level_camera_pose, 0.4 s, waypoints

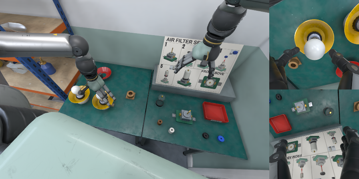R 272 375 359, 0 100 0, -93 0 37, 126, tips 0 -75 145, 23 74 147, 0 74 147, -23 74 147. L -205 554 354, 0 100 0, -79 0 62, 69, tips 0 44 145, 23 -102 129, 0 -42 147, -23 -99 132. Base. Camera 1488, 0 82 57, 100 0 0
R568594340500600500407500537126t500500500i500500500m500500500r500500500 L449638338500600500421500562069t500500500i500500500m500500500r500500500 B500500500

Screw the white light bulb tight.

L449638339500600500402500480069r500496496
